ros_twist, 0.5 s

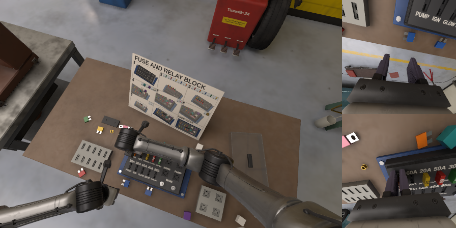R 367 119 908, 0 0 -100, -50 -87 0, 8. L 210 239 943, 0 0 -100, -47 -88 0, 44. Base. Head -11 69. Camera 215 -11 1660, 36 -7 -93, -20 -98 0

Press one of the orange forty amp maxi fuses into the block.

right_twist: {linear: {x: 0.002, y: 0.000, z: -0.006}, angular: {x: 0.00, y: 0.00, z: 0.00}}
right_gripper: {position: 0.000}
left_twist: {linear: {x: 0.000, y: 0.000, z: 0.000}, angular: {x: 0.00, y: 0.00, z: 0.00}}
left_gripper: {position: 0.044}
cmd_vel: {linear: {x: 0.000, y: 0.000}, angular: {z: 0.000}}
head: {pan: 0.00, tilt: 0.00}
